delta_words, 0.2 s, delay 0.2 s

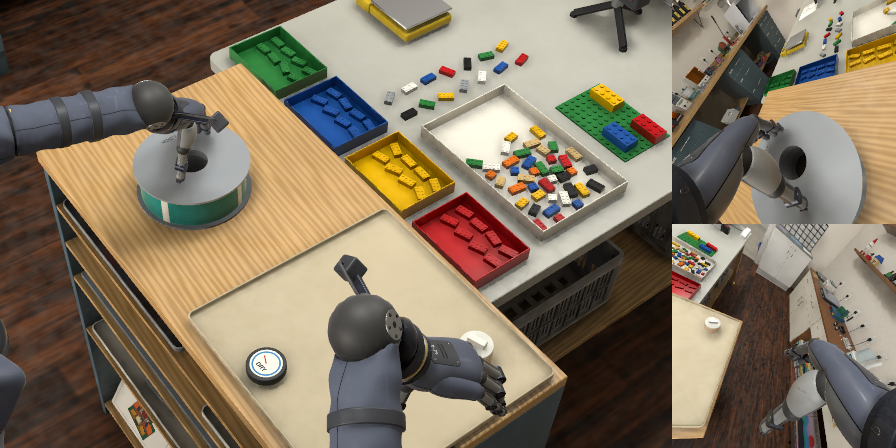R 145 1052 683, 0 100 0, 95 0 30, 96, tips 15 -12 123, 21 106 124, 4 106 125, -13 107 122, -28 104 102. L -211 1271 1314, 0 100 2, -25 2 -97, 96, tips 15 12 123, 21 -106 124, 4 -107 126, -13 -107 121, -28 -104 102. Camera 2218, 2 74 67, 100 -3 0

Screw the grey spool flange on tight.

R right 0 L left 1 down 10 near 1t500500501i500500500m500500500r500501500l501500500
